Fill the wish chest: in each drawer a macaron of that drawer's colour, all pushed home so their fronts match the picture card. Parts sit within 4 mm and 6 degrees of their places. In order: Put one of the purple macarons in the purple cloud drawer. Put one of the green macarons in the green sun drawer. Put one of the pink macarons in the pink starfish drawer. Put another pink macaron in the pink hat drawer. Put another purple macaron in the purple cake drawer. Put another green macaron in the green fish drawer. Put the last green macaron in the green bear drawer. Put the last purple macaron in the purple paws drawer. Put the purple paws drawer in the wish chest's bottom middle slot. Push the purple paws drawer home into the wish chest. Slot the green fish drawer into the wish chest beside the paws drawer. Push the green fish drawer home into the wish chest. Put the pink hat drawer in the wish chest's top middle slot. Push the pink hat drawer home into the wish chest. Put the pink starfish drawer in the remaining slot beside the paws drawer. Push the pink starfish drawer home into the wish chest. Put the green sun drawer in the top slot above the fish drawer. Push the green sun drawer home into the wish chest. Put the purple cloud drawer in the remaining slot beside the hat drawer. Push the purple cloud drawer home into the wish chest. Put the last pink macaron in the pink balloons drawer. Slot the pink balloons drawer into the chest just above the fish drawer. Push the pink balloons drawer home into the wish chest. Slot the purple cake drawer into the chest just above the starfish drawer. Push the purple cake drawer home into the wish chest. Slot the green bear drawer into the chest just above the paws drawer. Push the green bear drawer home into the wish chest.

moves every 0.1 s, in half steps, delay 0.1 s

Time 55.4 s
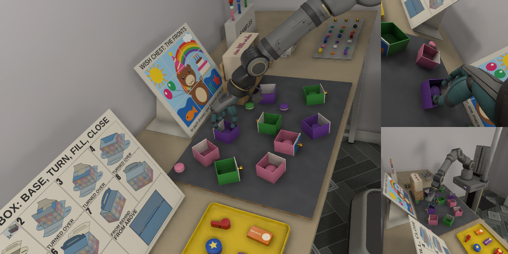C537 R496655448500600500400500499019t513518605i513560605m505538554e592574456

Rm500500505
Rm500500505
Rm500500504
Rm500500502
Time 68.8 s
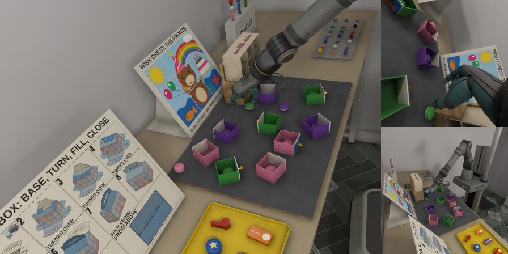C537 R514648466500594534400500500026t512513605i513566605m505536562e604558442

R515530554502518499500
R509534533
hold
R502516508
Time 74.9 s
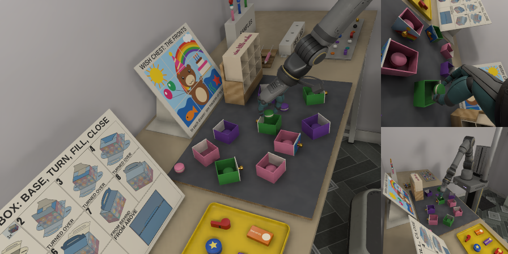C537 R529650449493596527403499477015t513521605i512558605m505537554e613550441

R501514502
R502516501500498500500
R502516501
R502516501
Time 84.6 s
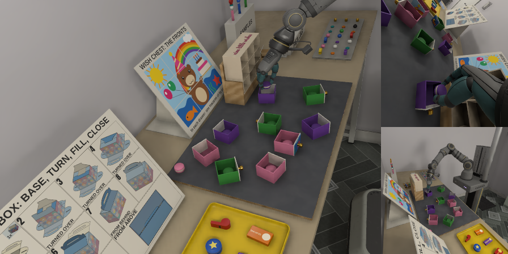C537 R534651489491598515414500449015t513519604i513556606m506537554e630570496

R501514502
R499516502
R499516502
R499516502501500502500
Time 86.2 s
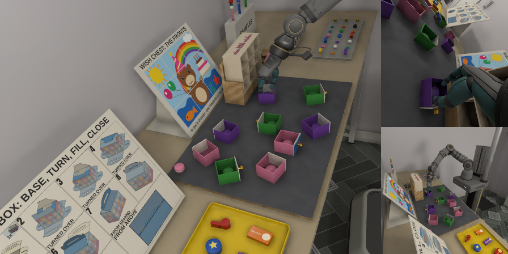C537 R534656489490598515414499449021t513515605i513560606m506537554e628572497

Rt500502500m500500505
hold
hold
hold
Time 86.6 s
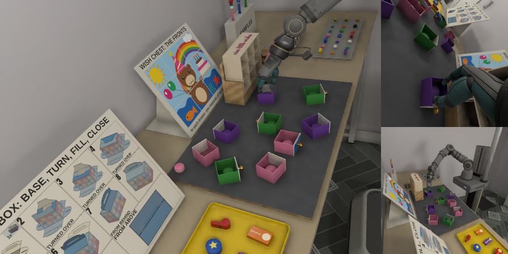C537 R534656489490598515414499449020t513517604i513562606m506537560e628572497

hold
R500486500
R502472499t500499500i500502499
R504456501498502501500i500501499m500500501
R507450502494506500500t500498500
R508460506485514500500t500497500i500503500m500500502
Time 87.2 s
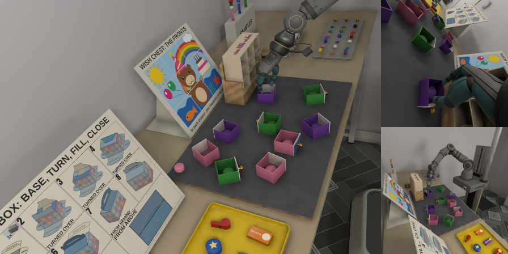C537 R535651489490598514414499450021t513516604i513563605m506537561e630570496

R510474512479522500500t500497500
R511490516473530499500t500496500i500504500
R511498518468532499500
R511502518466534499500t500495500i500504500
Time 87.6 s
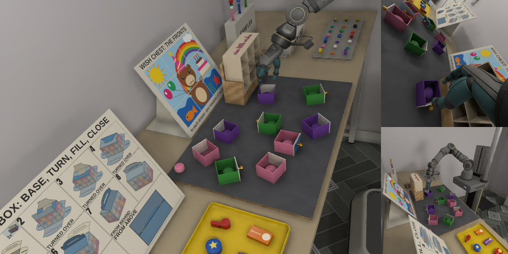C537 R536648491492599505409494460026t512513604i513566605m506537562e633569497

R512502520466534499500t500498500i500502500
R512502520466536499500t500495500i500505500
R514502519468536499500t500498500i500502500
R514502519468536499500t500494500i500505500
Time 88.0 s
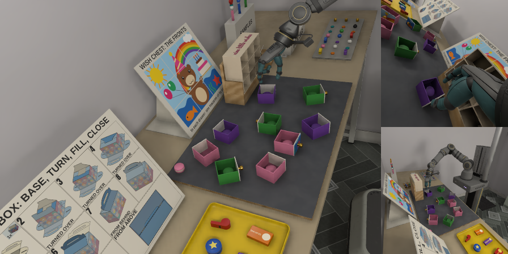C537 R538648493492599489403490479032t512509604i513570605m506537562e636571499

R514502519468534499500t500498500i500501500
R514502519466534499500t500494500i500506500
R513502517466534499500t500498500i500502500
R513504517466536499500t500494500i500506500
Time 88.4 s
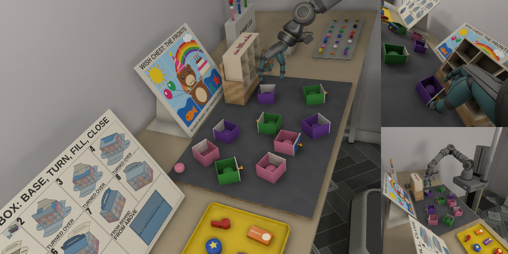C537 R540648495489596474401489499038t512504605i513574605m506537562e640573500

R513504517468536499500t500498500i500502500
R513504517468536499500t500494500i500506500
R513504517468534499500t500498500i500502500
R513504517468534499500t500495500i500505500
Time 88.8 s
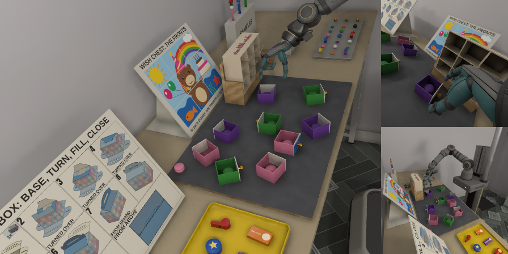C537 R542649497484590460402491520046t512499605i513579605m506537562e643574502

R513504517468534499500i500502500
R511504516471530500500t500495500i500504500
R510504512475526501500
R507502509482520501500i500502500
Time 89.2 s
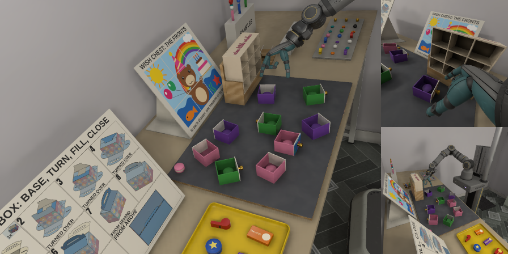C537 R543649500476583450407496537053t512494605i512584605m506537562e646575502

R505500505485516500500
R503500503
hold
hold
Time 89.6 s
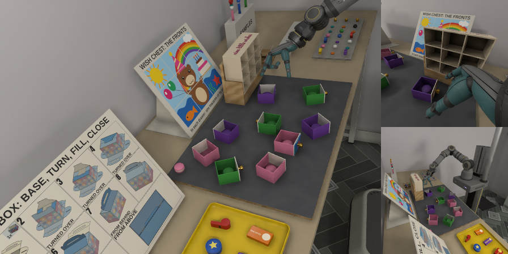C537 R544649500472579445411499545055t512493604i512585605m506537562e648576503

hold
Rt501500500i501501500
Rt501499500i502502500m499501510
Rt501498499i503503499m498512529
Rt500497499i504503499m498531540
Rt500497499m499549532
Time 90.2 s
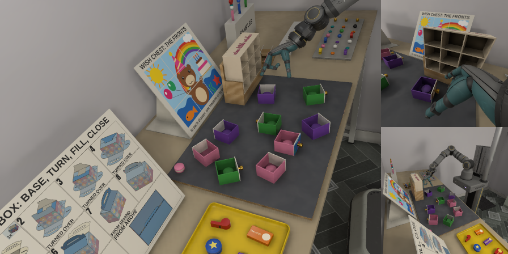C537 R544649500472579445411500545058t513492604i515585605m504540581e649576503

Rm500538516
Ri501504499m500527503
hold
hold
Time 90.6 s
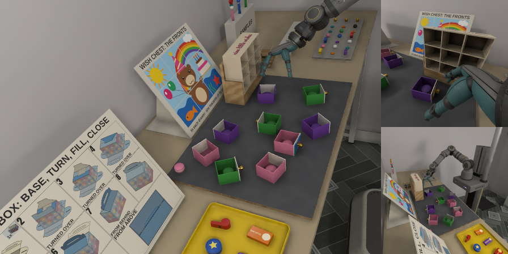C537 R544649500472579445411500545081t513490603i517586605m504586606e649576503

hold
hold
R498504499
R495508495
R494510493
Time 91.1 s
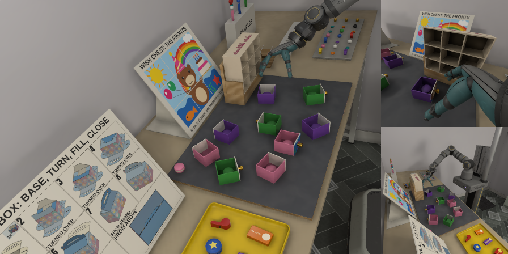C537 R544649500472579445411500545081t513490603i517589604m503589606e649576503

R492512492
R492512492i500499500
R492512492500502500500
R492512494
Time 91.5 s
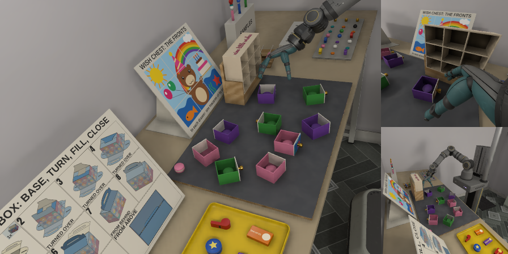C537 R543651499472579445411500545081t513490603i517588605m503589606e647577504

R494512493
R494512493
R493510491
R492510492
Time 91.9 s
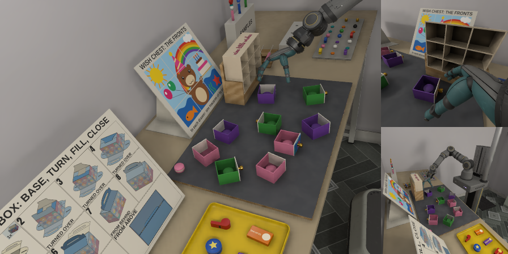C537 R542653498471579445411500546081t513490603i517588604m503589606e646578504

R492510492
R492512492
R493512491
R493512491
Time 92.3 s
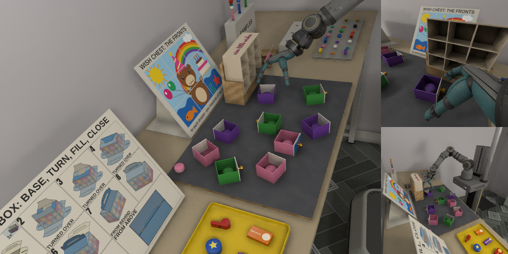C537 R541655497471579445411500546081t513490603i517588604m503589606e645579504

R495512491
R495514491
R495514491
R493514491
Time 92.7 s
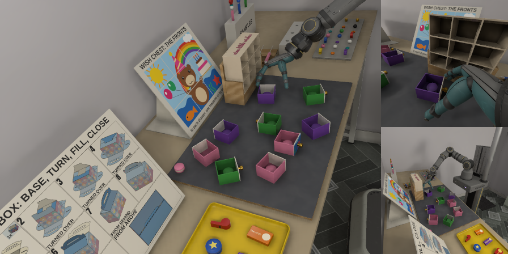C537 R540657496471579445411500546081t513490603i517588604m503589606e643580504

R493512491
R493512491
R495512491
R495512491
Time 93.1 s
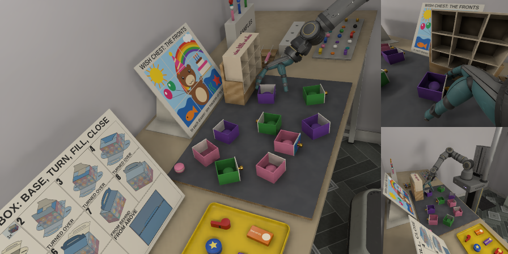C537 R539659494471579446411500546081t513490603i517588604m503589606e642581505

hold
hold
R499502498
Rt500504501i500498501m500499500
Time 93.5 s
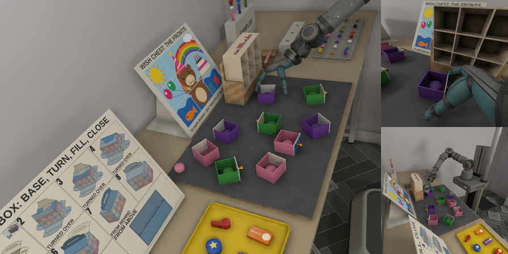C537 R539660493471579446411500546081t513490603i517588604m503589606e641582505

Rt500505501i500496501m500495500
hold
Rm500496500
Rt500506501i500497501m500501500
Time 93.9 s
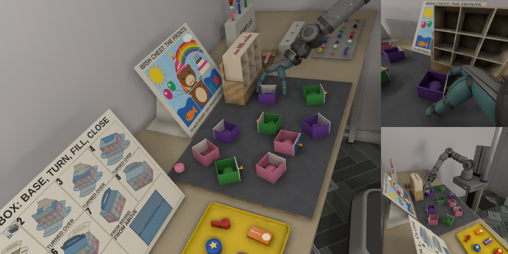C537 R539660493471579446411500546077t513495604i517584605m503585606e641582505

Rt500501500i500499500m500500499
Rt500505500i500495500m500496500
Ri500497500
Ri501497500m500495500
Rt500504500i500498500m500498500
Rt500501500i500501500
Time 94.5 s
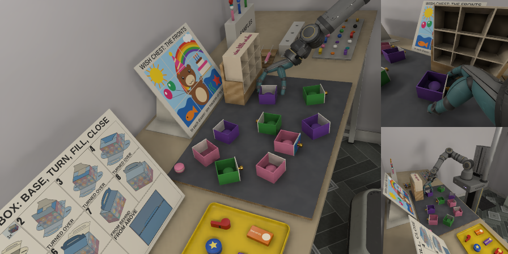C537 R539660493471579446411500546067t513500604i518579606m503580605e641582505

Rt500505500i500497500m500495500
Rt500505500i500497500
Rm500495500
Rt500505500i500497500m500495500
Rt499504500i500497500m500495500
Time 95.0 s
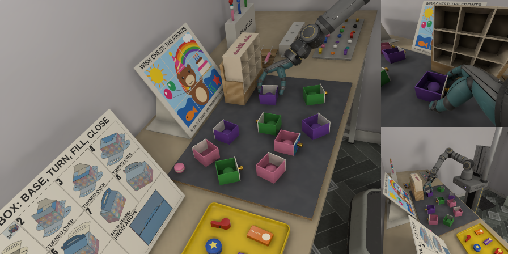C537 R539660493471579446411500546058t513506605i517576606m504576605e641582505

Rt499504500i500497500m500495500
Rt500504500i500497500m500495500
Rt500499500i500496500m500501500
Rm500501500
Ri500496500
Rt500504500i500500499m500498500
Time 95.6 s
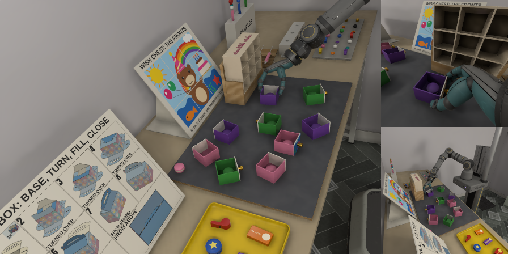C537 R539660493471579446411500546052t513507605i517571606m503572605e641582505

Rt501510500i500497500m500497500
Rt501515499i500494500m500495500
Ri500492500m500495499
Rt500513498i500490499m500493499
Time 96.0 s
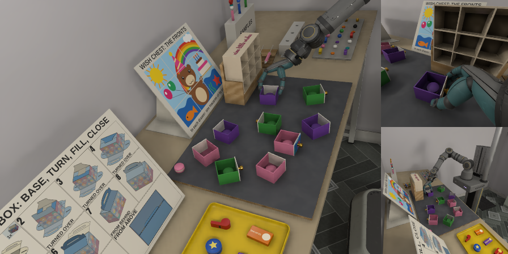C537 R539660493471579446411500546048t513511605i518571606m503571606e641582505

R500496500t500513498
R502490499
R504486499t501514498
R504482499
